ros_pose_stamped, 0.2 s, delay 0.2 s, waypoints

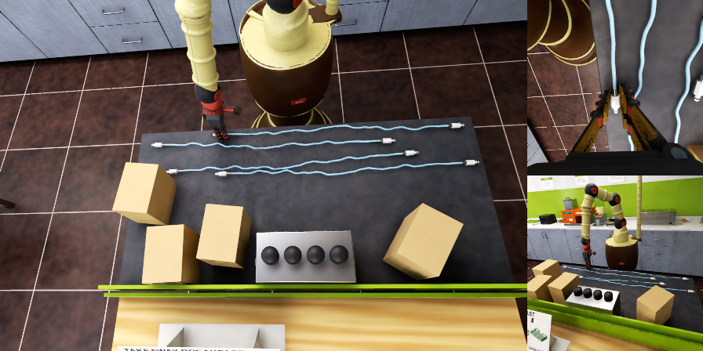R 262 -327 21, 0 -5 -100, 97 -24 1, 17. Base. Camera 940 -188 1148, -38 -2 -93, 22 97 -11
pose: {position: {x: 0.2620, y: -0.3270, z: 0.0206}, orientation: {x: 0.787, y: 0.616, z: -0.016, w: 0.018}}
gripper: {position: 0.0173}
base: {forward: 0.0000, left: 0.0000, turn_left: 0.000}

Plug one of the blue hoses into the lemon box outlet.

pose: {position: {x: 0.2621, y: -0.3258, z: 0.0239}, orientation: {x: 0.789, y: 0.613, z: -0.020, w: 0.017}}
gripper: {position: 0.0000}
base: {forward: 0.0006, left: 0.0004, turn_left: 0.000}
